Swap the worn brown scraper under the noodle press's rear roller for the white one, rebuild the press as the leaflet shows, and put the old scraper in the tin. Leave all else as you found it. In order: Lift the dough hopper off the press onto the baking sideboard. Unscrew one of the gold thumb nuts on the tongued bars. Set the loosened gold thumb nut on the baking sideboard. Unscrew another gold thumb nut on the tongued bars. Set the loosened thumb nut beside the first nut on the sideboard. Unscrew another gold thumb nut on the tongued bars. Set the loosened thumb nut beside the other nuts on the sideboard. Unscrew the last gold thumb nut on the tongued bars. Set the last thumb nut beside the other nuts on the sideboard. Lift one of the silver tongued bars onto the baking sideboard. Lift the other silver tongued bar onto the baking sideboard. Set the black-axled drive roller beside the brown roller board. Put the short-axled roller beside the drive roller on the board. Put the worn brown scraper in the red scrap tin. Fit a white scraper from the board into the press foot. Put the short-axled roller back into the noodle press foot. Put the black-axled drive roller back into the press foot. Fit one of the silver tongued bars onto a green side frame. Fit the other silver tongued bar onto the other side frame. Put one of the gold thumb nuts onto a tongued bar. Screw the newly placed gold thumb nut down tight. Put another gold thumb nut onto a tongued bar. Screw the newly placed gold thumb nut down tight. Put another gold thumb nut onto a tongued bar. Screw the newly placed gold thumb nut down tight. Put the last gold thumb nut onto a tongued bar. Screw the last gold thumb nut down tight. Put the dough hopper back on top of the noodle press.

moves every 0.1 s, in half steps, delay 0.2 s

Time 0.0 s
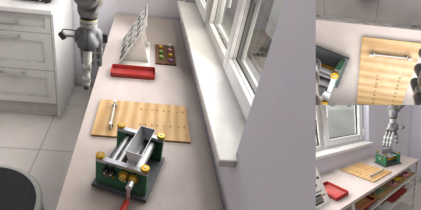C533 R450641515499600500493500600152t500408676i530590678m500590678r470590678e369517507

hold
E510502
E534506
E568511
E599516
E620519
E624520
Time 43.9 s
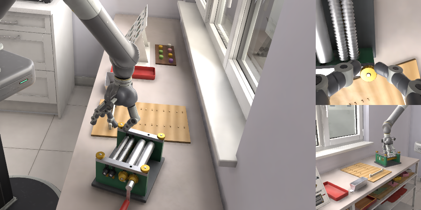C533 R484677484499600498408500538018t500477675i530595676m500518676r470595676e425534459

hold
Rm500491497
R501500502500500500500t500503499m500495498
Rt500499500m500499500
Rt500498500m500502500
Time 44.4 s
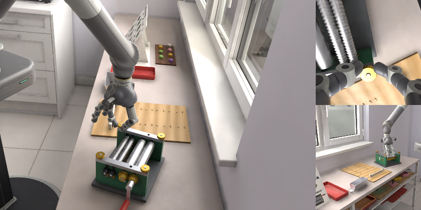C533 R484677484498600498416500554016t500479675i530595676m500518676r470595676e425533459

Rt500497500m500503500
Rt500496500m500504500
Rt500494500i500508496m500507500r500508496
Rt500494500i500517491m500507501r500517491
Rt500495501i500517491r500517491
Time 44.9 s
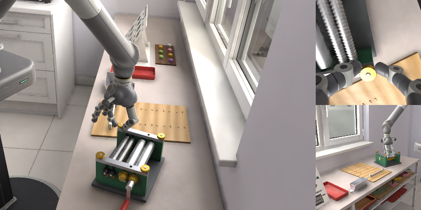C533 R484677485498600498416500554025t500474675i530596676m500523676r470596676e425534459

Ri500516490m500503502r500516489
Ri500514489r500514489
Ri500511491r500511491
Rt500499500r500508494
Ri500504497
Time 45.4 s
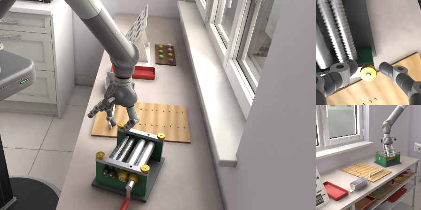C533 R484677485498600498416500554036t500470676i530619662m500529678r470619661e425534459

hold
hold
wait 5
R499498498
hold
hold
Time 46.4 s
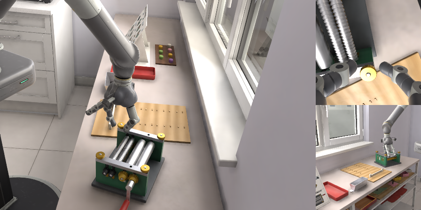C533 R484677484498600498416500554037t500469676i530625657m500529678r470625657e425533459

hold
R501500502500514500500
R504500505500538500500
R504500507500556500500
R504500507500560500500
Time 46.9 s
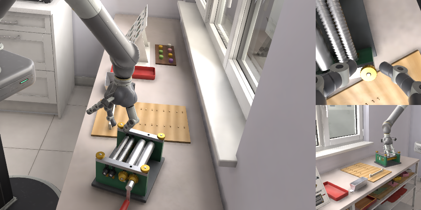C533 R484677485498600498424500565037t500469676i530625657m500529678r470625657e425533460

R505500505500560500500
R505500503500560500500
R502500501500558500500
R502500501500558500500
R502500501500560500500
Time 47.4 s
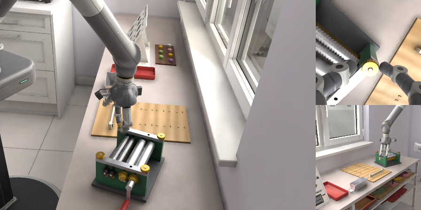C533 R485677486497600500478500598037t500469676i530625657m500529678r470625657e426532466

R501500502500546500500
R498498501500520500500
R498498501
hold
hold
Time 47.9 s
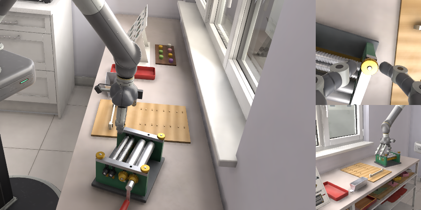C533 R485677487497600500505500600037t500469676i530625657m500529678r470625657e426532468

hold
R498500501
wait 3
Rt500505500m500494500
hold
Rm500494500
Rt500505500m500499499
Rt500505500
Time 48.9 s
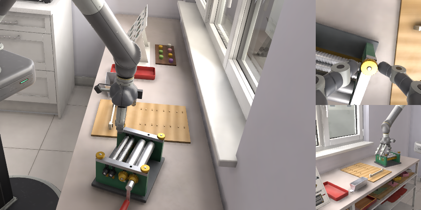C533 R484677487497600500504500600029t500472676i530625657m500525679r470625657e426532468

hold
Rt500501500
Rt500502499m500494499
Rt500505498i500496503m500489497r500496503
Rt500508497i500491507m500486496r500492507
Rr500492506
Ri500492506m500487496r500492506
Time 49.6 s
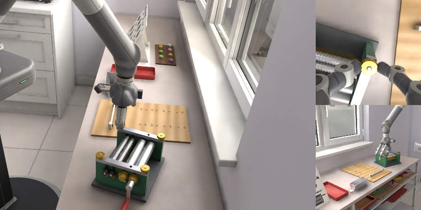C533 R484677487497600500504500600023t500477675i530620661m500523678r470621660e426532468

Ri500492506r500492506
Ri500492505r500492505
Ri500492505r500492505
Ri500492505r500492505
Ri500492505r500492505
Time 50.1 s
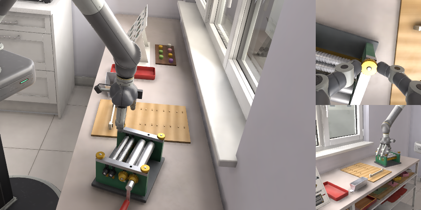C533 R484677487497600501504500600023t500477675i530608669m500523678r470608670e426532468

Ri500492505r500492504
hold
hold
Ri500498501r500496502
hold
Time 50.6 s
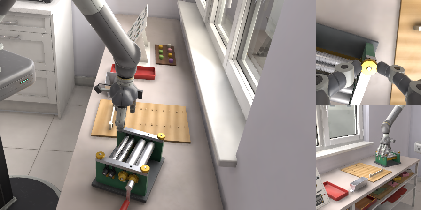C533 R484677487497600501504500600023t500477675i530598675m500523678r470598675e426532468

hold
hold
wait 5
R500500500500496500500
R500500500500486500500
R500498500500480500500
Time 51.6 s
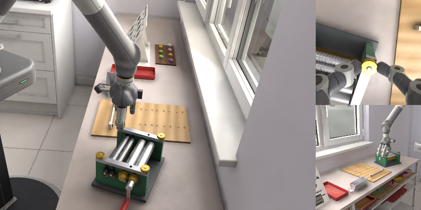C533 R485677487497600500503500600023t500477675i530598676m500523678r470595676e426532468

R500498500500478500500
R500500500500478500500
R500500500500480500500
R500500500500480500500
R500500500500480500500
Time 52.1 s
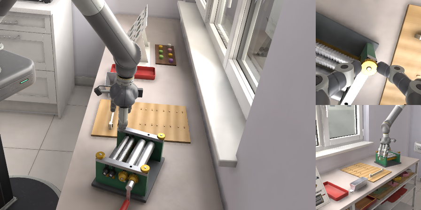C533 R485677487497600500483500599023t500477675i530598676m500523678r470595676e426532467

R500498500500480500500
R500498500500478500500
R500500500500478500500
R500500500500480500500
R500498500500480500500
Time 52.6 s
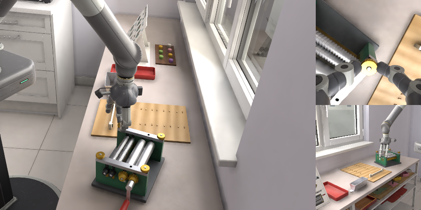C533 R485677487497600499462499592023t500477675i530598676m500523678r470595676e426533465

R500498500500480500500
R500500500500480500500
R500500500500478500500
R500498500500478500500
R500498500500480500500
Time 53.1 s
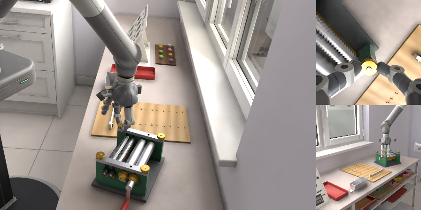C533 R485677487497600499444499583023t500477675i530598676m500523678r470595676e426533463

R500500500500480500500
R500500500500478500500
R500498500500478500500
R501500502499478498500
R502500501499478498500
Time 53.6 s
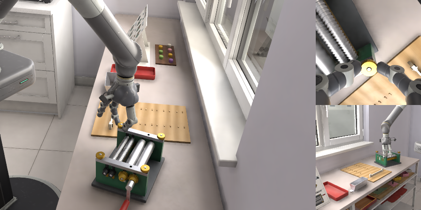C533 R485677486497600498430499571023t500477675i530598676m500523678r470595676e427534462

R501498502502478499500
R501498502502482499500
hold
hold
R501500502500500500500t500506498m500491497
